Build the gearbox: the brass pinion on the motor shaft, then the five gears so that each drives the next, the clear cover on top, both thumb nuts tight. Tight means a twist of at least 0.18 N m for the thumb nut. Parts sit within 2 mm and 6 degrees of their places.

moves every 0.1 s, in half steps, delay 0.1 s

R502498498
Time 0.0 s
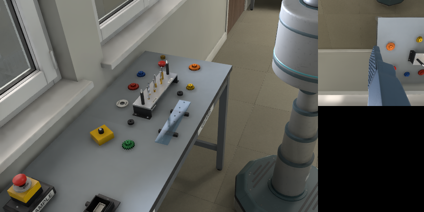C537 R574626618500600499431500428090e604482574

B502505500
B508516500
B514529500
B518536500
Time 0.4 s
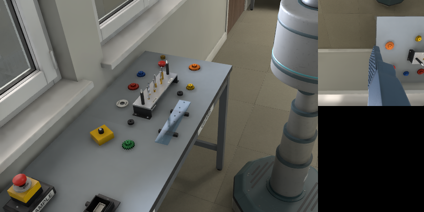C537 R570626617500600499431499428090e601482573

R494498494 B516533500
B510520500
hold
hold
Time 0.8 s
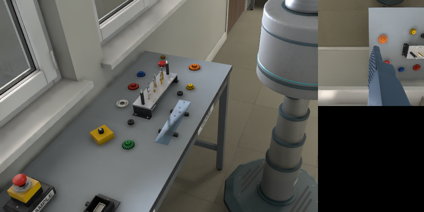C537 R556626611501600500431500428090e588482568

hold
hold
R496498496
R500500498
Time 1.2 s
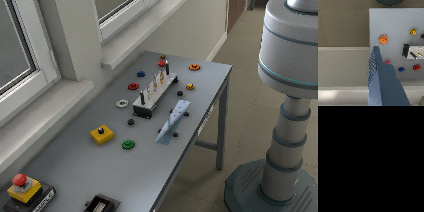C537 R558626612500600499431500428090e588482569

R504506498e498512502
R502518498e498522502
R502528498e498534502
R500536498e498540502
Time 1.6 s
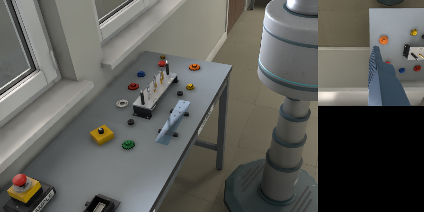C537 R558628612500600499431500428090e588484569

R500544498e496546504
R500550498e494550508
R502548498e494550506
R502544498e498546502
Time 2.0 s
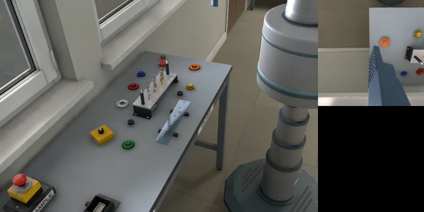C537 R558639612500600499431500428090e588493569

R502540498e500546500
R500542498e498548502
R500544498e496548502
R500542498e498546502
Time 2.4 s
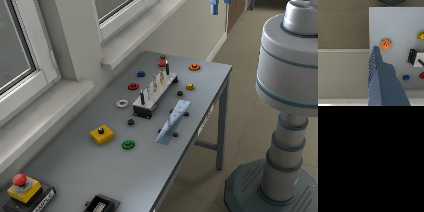C537 R558648612500600499431500428090e588503570

R502540498e498546502
R502538496e498544500
R502540496e498546502
R500540498e498546502
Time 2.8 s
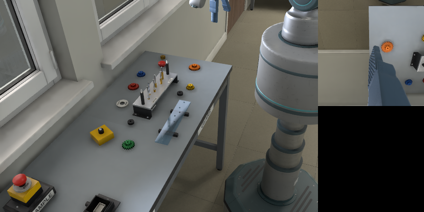C537 R558657612500600499431500428090e588512570

R500542498e498546502
R500542498e498546502
R500542498e498546502
R502542498e498546502
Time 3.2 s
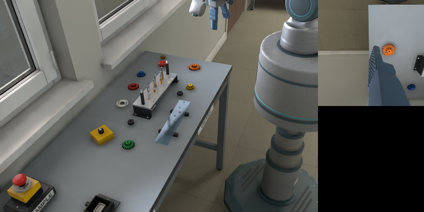C537 R558667612500600499431500428090e588521570

R502540498e498546502
R502540498e498546502
R500540498e498546502
R500540498e498546502
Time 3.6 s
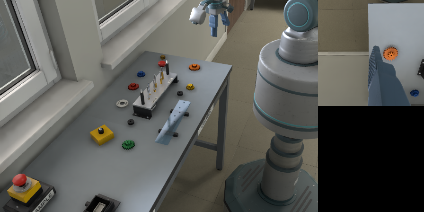C537 R558676612500600499431500428090e588530569

R500540498e498546502
R500540498e498546502
R500536498e500544500
R502528498e504538496
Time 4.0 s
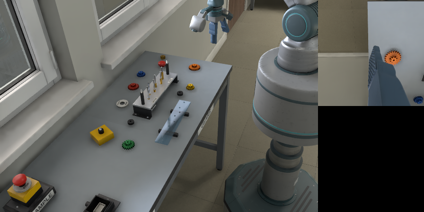C537 R558683612500600499431500428090e588539569

R502518498e502528496
R502508498
hold
hold
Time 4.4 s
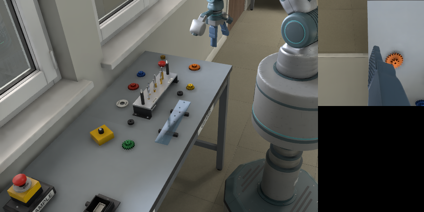C537 R558688612500600499431500428090e589544568

hold
hold
R498480498
R492460500502496502460
R464446509500482502460
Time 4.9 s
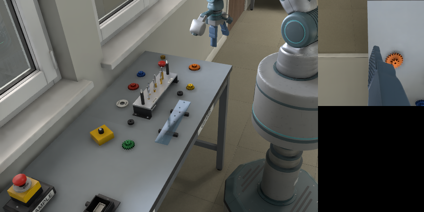C537 R558687612500600499431500428090e589544568

R434448516500466500460
R405464525498452500460
R389482529498446500470
R383494531498444500500
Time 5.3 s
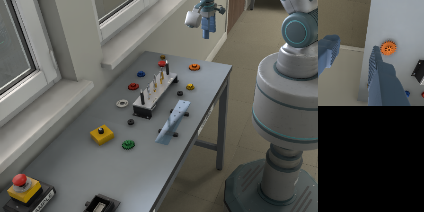C537 R546677616500600499448499415050e586543565

R383498531498444502500
R385500531498442502500
R385502531498442502500
R385510529498444502500
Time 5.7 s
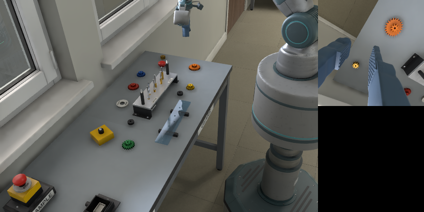C537 R521677623500600497487497401036e573554570

R391522529498446502500
R415544522500450500500
R442558516500458500500
R472556507500472502500
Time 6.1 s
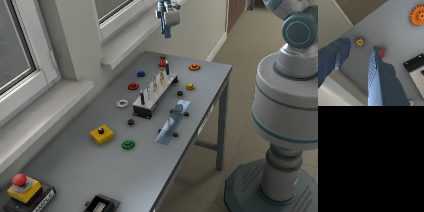C537 R499682629502600495526495404036e560571576

R492540502500486502500
R504520500
hold
hold
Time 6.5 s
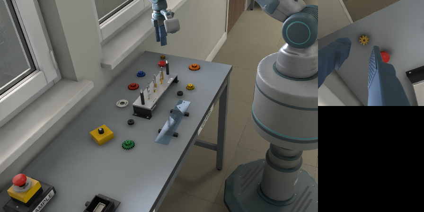C537 R495691630503600495539494408036e556579578

hold
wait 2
R502496498
hold
R504496498
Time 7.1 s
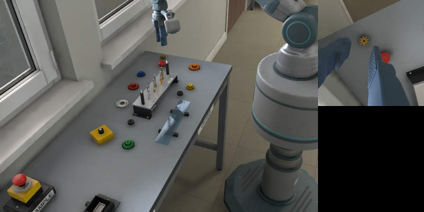C537 R496691631502600495539494408036e556579578

hold
hold
R502510498500496500500
R502524498500488500500
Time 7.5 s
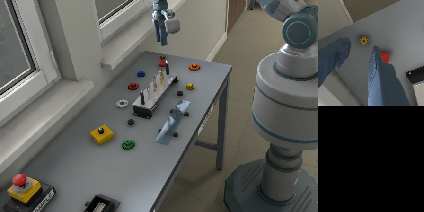C537 R496691630502600495539495408036e556578578

R504538498500472500500
R504540500502458502500
R506542500502454502500
R504538500500458500500
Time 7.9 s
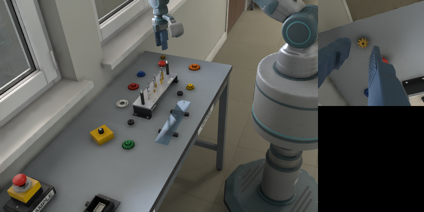C537 R496698630503600496555495417036e555582579

R502530498500470500500
R502522498500484500500
R504510498502494500500
hold
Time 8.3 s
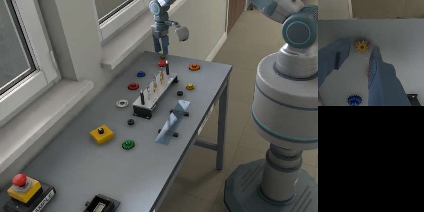C537 R497705630504600496573495431036e553586580

R502498498500500500500
hold
hold
hold
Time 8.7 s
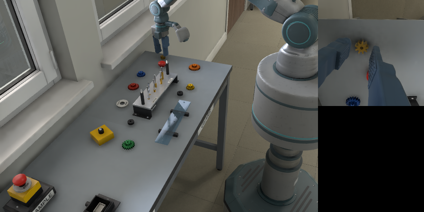C537 R497706630504600497573495432036e553586580

R502502500500504500500
R500506500500508500500
R500510498500510500500
R500510498500510500500
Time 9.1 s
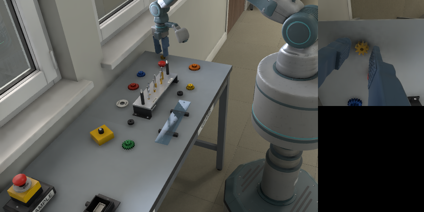C537 R497707631504600496571495429036e553587581

R500508498
R500508500500504502500
R500508500
R502510500500500500500
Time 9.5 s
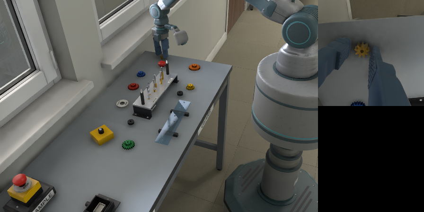C537 R496710630503600496567495426036e552589581

R500510500
R500510500500500500497
R500508500
R500506500
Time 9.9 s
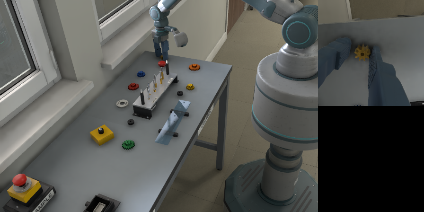C537 R496712631504600496568495426036e552591582

hold
R500500500
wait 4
R500500502502500500495
R498498502502500500486
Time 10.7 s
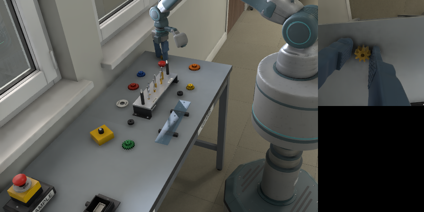C537 R496713631504600496567494426033e551592582

hold
R500498500500500502500
hold
hold
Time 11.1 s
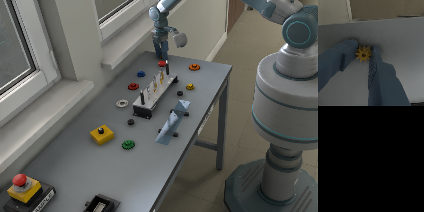C537 R496713631504600496567495426025e551592582

R502498500500500500492
hold
hold
R502498498
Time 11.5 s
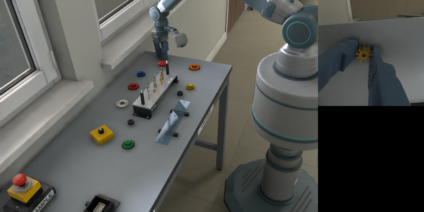C537 R496713631503600496567495426025e551592582

R502494498
R502476498
R502452498500498500500
R502418492500496500500
R499396480500494500500
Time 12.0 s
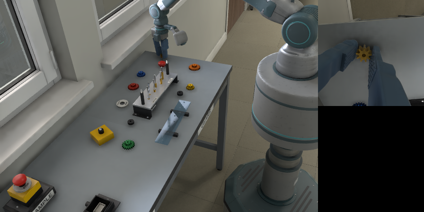C537 R496708631503600496568495427025e552589581

R495384458500492500500
R492388434500490498500
R488408408500488498500
R485430388498488498500
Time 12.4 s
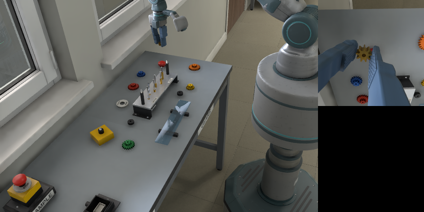C537 R495689625503600497571496430025e556573573

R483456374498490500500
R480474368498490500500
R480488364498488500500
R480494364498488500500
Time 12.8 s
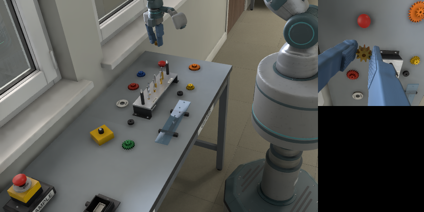C537 R490676599504600497577496436025e557560559

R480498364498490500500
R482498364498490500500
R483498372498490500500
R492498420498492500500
